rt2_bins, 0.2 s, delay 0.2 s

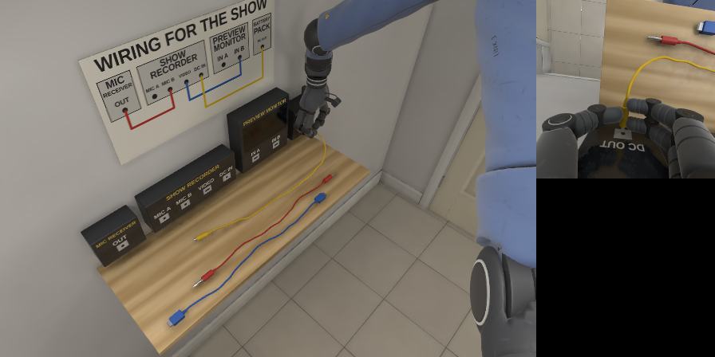R 443 -919 84, -2 2 -100, 46 89 0, 4, tips 0 -15 159, 15 10 160, -15 12 161. Base. Camera 351 42 850, 17 -67 -72, -97 -25 0

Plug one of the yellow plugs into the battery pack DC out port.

0 129 129 129 128 128 126 255 128 128 128 128 128 128 128 128 128 128 128 128
